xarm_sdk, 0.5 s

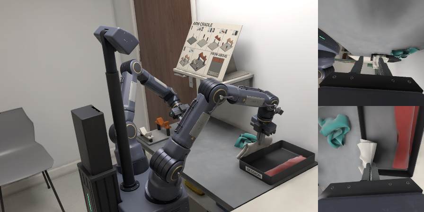R 559 -217 131, 0 23 -97, 1 -97 -23, 3. L 453 193 118, 0 -81 -59, 100 0 0, 44. Base. Camera -540 -1269 913, 46 82 -35, 85 -52 -11
right.set_servo_cartesian([559.0, -216.5, 131.3, -166.9, -0.1, 0.4])
right.set_gripper_position(23)
left.set_servo_cartesian([453.1, 193.0, 118.0, -179.8, 53.9, 90.4])
left.set_gripper_position(340)
base.move(0.0, 0.0, 0.0)

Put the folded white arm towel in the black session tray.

right.set_servo_cartesian([560.5, -244.1, 109.4, -160.8, 0.0, 0.3])
right.set_gripper_position(0)
base.move(0.1, -0.3, 0.0)
